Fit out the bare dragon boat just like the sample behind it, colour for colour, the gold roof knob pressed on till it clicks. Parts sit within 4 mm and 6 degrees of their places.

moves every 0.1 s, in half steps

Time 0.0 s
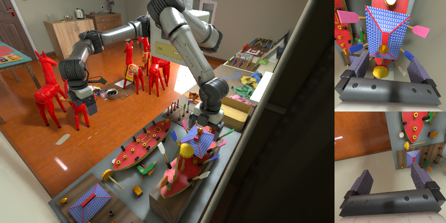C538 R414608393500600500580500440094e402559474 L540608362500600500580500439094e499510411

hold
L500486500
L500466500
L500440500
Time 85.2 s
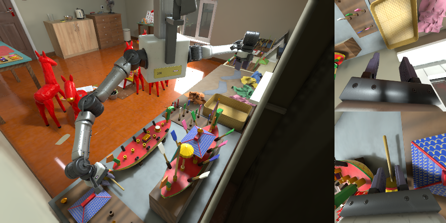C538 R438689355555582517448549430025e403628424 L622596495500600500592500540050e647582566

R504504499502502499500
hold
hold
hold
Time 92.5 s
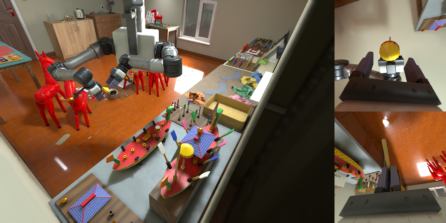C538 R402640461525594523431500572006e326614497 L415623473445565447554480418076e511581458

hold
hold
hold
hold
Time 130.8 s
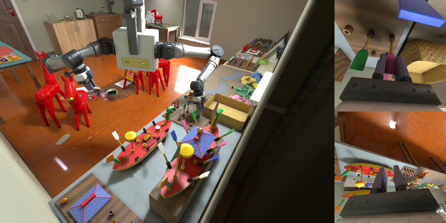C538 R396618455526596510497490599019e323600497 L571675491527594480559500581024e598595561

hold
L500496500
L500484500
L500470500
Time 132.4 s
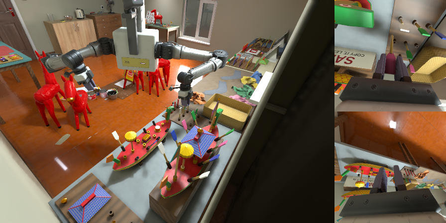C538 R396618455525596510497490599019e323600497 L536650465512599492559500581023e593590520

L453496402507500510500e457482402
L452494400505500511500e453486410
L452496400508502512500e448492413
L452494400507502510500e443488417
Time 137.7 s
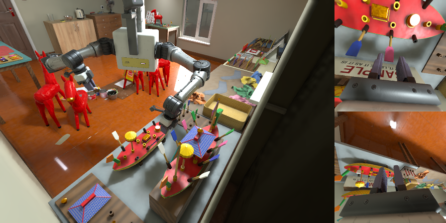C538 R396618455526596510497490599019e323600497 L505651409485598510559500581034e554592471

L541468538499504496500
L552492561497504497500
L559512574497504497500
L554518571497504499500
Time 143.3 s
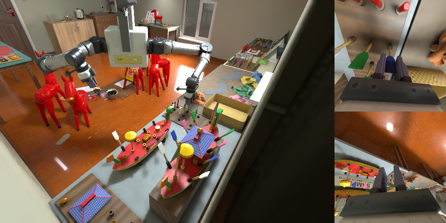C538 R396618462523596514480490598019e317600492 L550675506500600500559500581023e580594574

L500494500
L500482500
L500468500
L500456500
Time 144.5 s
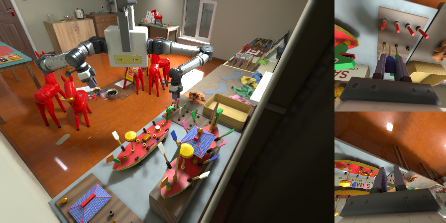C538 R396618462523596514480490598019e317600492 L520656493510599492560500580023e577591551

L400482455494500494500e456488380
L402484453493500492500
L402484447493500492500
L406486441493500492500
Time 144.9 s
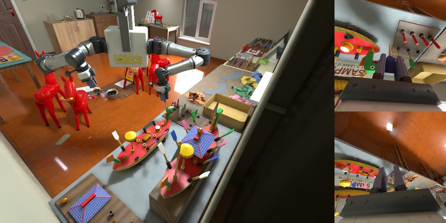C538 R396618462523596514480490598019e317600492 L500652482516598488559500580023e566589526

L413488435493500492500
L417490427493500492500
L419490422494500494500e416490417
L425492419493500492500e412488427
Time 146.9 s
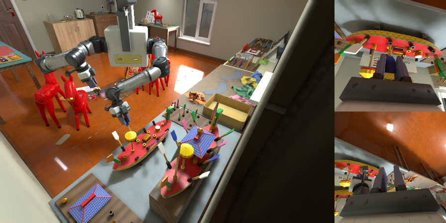C538 R396618462523596514480490598019e317600492 L448653421537589472560501580023e494593482

hold
hold
hold
L502502499502498499500
L502504499501498497500
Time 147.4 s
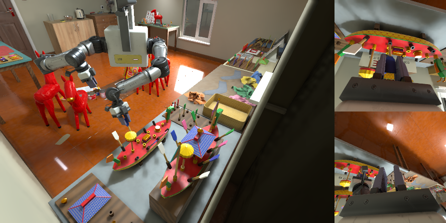C538 R396618462523596514480490598019e317600492 L448654421537589473559500581023e494593482

L502506499
L502508499
L504510499
L505510496
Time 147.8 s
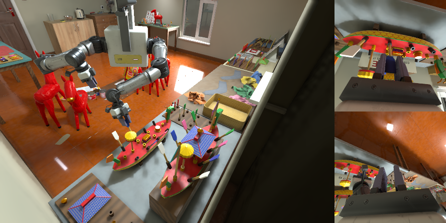C538 R396618462523596514480490598019e317600492 L449656421538588473559499581023e493594482

L503508497
L503508497
L503508497
L503508497
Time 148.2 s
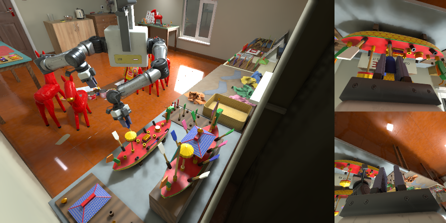C538 R396618462523596514480490598019e317600492 L449657420538588473559499581023e493595482

L503508497
L503510497
L504510499499500498500
L502510499499500496500
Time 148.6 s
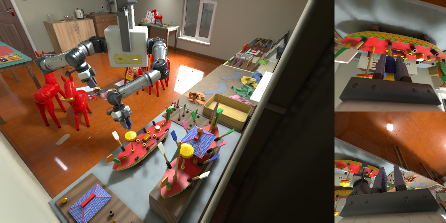C538 R396618462523596514480490598019e317600492 L450659420539588472559499581023e493597483

L502510499497500497500e493498498
L502510499497500497500
L502508499
hold
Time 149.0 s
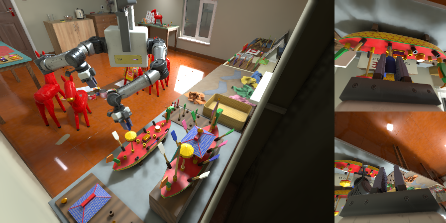C538 R396618462523596514480490598019e317600492 L450661420541587471559499581023e492597482

hold
hold
hold
L502502499500500500517
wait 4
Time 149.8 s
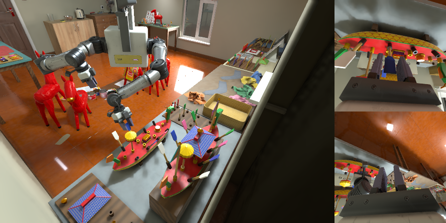C538 R396618462523596514480490598019e317600492 L451661420541587471559499581040e492597482

hold
hold
hold
L497494503
L492482507
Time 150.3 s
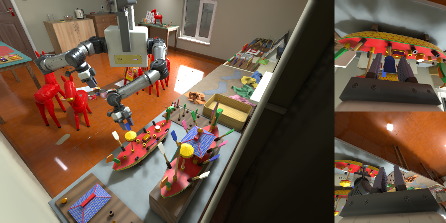C538 R396618462523596514480490598019e317600492 L450660420541587471559499581040e492597482

L485468511
L479456513
L489450520501500502500
L510446532504500505500
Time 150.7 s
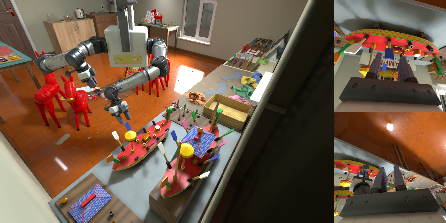C538 R395618462523596514480490598019e317600492 L447651424540587471559500581040e493592482

Re500500500 L546454540506500506500e571462507
L579468545506500506500e600468517
L598478547507500508500e617478527
L603482550507498508500e618484535
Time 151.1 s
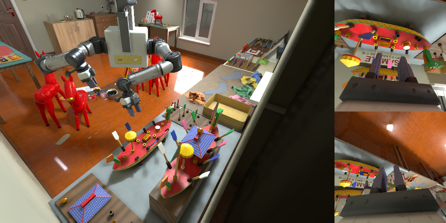C538 R396618462523596514480490598019e317601492 L464644433535590474559500580040e513586486

L605482549507498508500e614484542
L603484548509500508500e608486550
L605482547507500508500
L607490547507500508500
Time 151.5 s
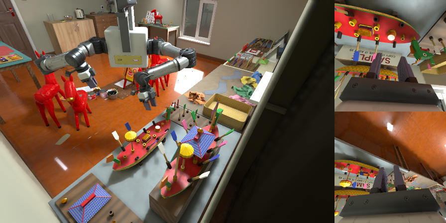C538 R396618462523596514480490598019e317601492 L485640444529593478559500581040e536583497

L608494544507500508500
L607504540509500508500e587502571
L607512536509500508500e579506574
L609518533507498508500e572508576
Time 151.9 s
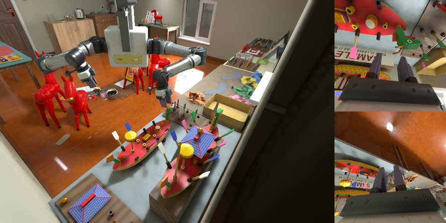C538 R396618462523596514480490598019e317600492 L508641452523596483559500580040e555583512

L608524531507498508500
L606526532507500508500
L606526530507500508500
L606526530507500508500
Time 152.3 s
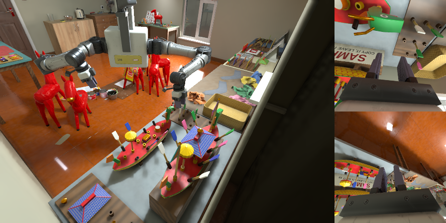C538 R396618462523596514480490598019e317601492 L531647459517598488559500581040e567587529

L608526529506500506500e536506568
L608526529504500507500
L608524529505500509500
L606526532507500508500
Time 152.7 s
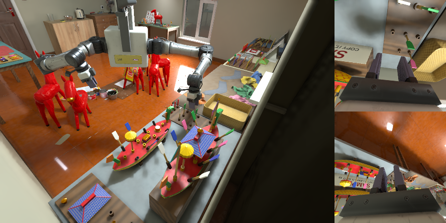C538 R396618462523596514480490598019e317600492 L554652466511599492559500580040e574589543

L606524530507500508500
L606526530506500506500
L607526528506500506500
L606526530507500508500
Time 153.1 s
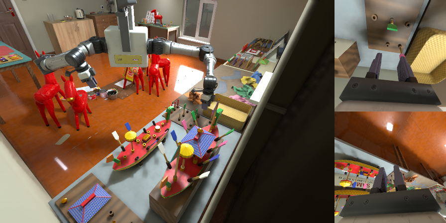C538 R396618462523596514480490598019e317600492 L576658472505600497560500580040e577592552

L594530527505500509500
L576542522504500507500
L548552512503500503500e497504490
L520550504
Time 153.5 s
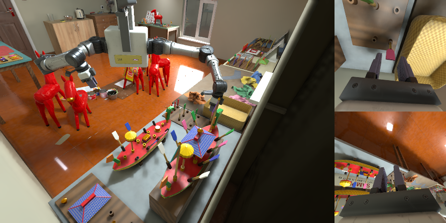C538 R396618462523596514480490598019e317600492 L590667476500600500560500580040e577593553

L504542499
L498536501
L498528501500500500500
L500520500
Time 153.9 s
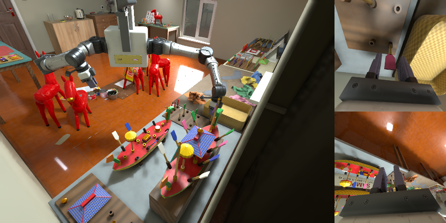C538 R396618462523596514480490598019e317600492 L590674476500600500560500580040e577595550

L500512500
hold
hold
L500500500
hold
L500500500500500500460
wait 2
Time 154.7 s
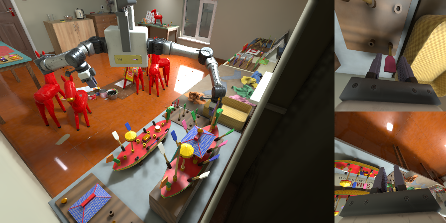C538 R396618462523596514480490598019e317600492 L590675476500600500559500580040e576596550

hold
hold
hold
hold
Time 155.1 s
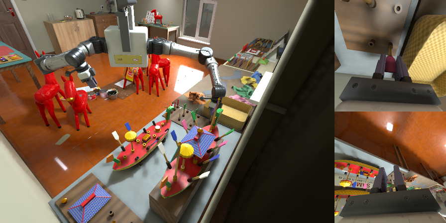C538 R396618462523596514480490598019e317600492 L590675476500600500559500580023e576596550

hold
L500494500
L500482500
L500468500
L502456499
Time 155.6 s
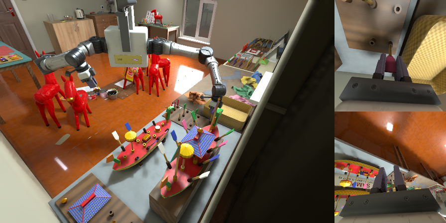C538 R396618462523596514480490598019e317600492 L590673476500600500560500580023e577595551

L492448494499500498500
L475440487497500497500
L452442475496500495500
L429454461496500493500
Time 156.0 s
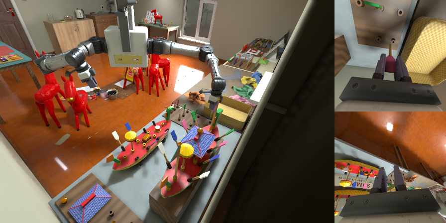C538 R396618462523596514480490598019e317600492 L585660474503600498559500580023e577592553

L414462451495500491500
L407466451493500492500e490486461
L408466453494500494500e484484457
L410466453494500494500e480484450
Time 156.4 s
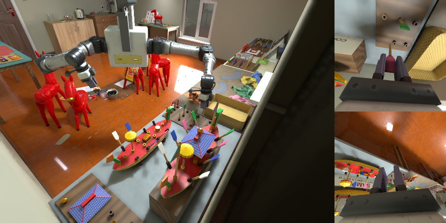C538 R396618462523596514480490598019e317600492 L566652463509599494559500580023e575589545

L410466453494500494500
L409466451493500492500
L409466451493500492500
L408466453496500493500
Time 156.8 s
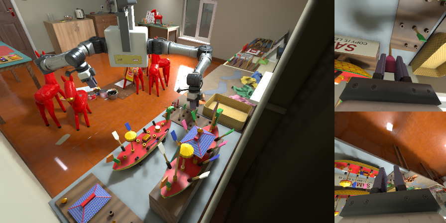C538 R396618462523596514480490598019e317600492 L547645453515598489559500581023e570587533

L407468456496500493500e461482437
L405472458493500492500e457480436
L401480464493500492500e453482437
L396490474493500492500e449486438
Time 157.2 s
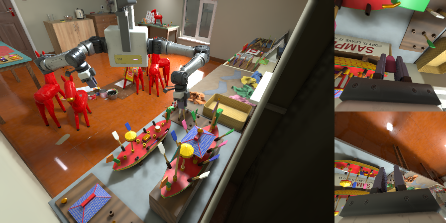C538 R396618462523596514480490598019e317600492 L527639444521597485559500581023e561583519

L395498484494500494500
L395506491494502494500
L394512497493502492500
L393516500493500492500e437498444
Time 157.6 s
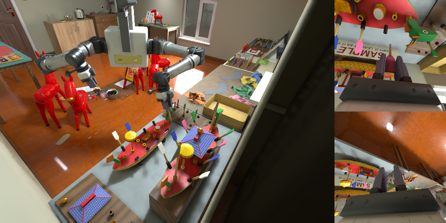C538 R396618462523596514480490598019e317600492 L504640441526594480560500580023e550583507

L394518502496500493500
L394516502496500493500
L394516502494500494500
L394516502493500492500e414504451
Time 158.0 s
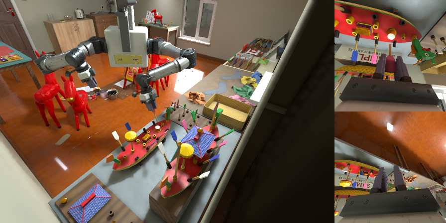C538 R396618462523596514480490598019e317600492 L482643441531592477559500580023e534584495

L400518502493500492500
L408514501494500494500
L429520499496500495500
L458530492496500495500
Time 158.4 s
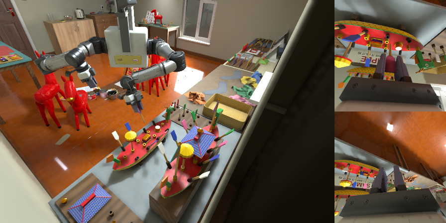C538 R396618462523596514480490598019e317601492 L464646441536589473559500581023e517586487

L484534490
L502528493
L508518493
L507512496
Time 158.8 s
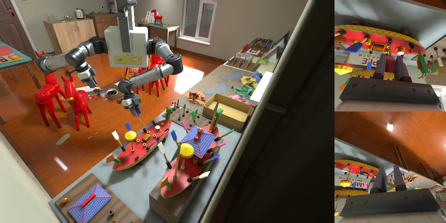C538 R396618462523596514480490598019e317601492 L461653439538588472559500581023e515589486

hold
L500502500
hold
hold
L500502500
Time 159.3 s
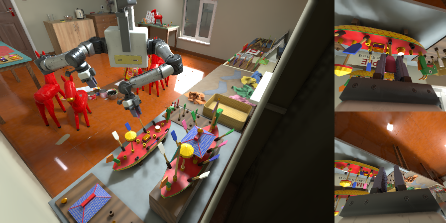C538 R396618462523596514480490598019e317601492 L461653439537588472559500581023e515590486

L500504500
L502508499
L504508499
L505508496e500498500
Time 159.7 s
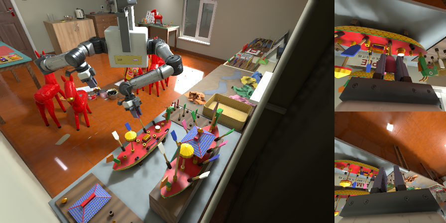C538 R396618462523596514480490598019e317601492 L462655439537589472559500581023e515591486

L505508496
L503508497
L503510497
L503508497
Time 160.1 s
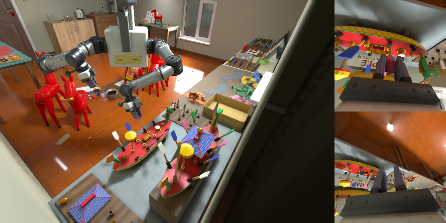C538 R396618462523596514480490598019e317600492 L463657438537588472559500581023e515591486

L503508497
L504510499
L504510499497500499500
L504510499
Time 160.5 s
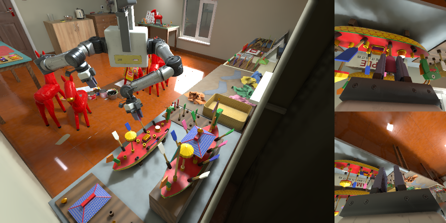C538 R396618462523596514480490598019e317600492 L464659438538588471559501581023e515592487

L502510499497502497500
L501510497
L501508497499500496500
L501506497
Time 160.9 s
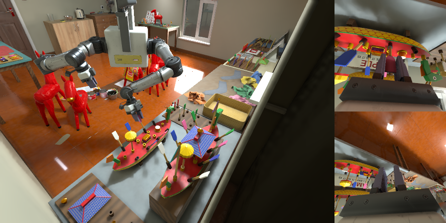C538 R396618462523596514480490598019e317600492 L464661438540587470560500580023e514593486

hold
L502502499498500501500
hold
hold
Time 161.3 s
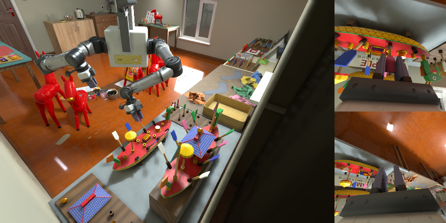C538 R396618462523596514480490598019e317600492 L464661438540587470560501580023e514593486

L500500500
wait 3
L500500500502500499515
L500500500502500499511
L500500500500500500500
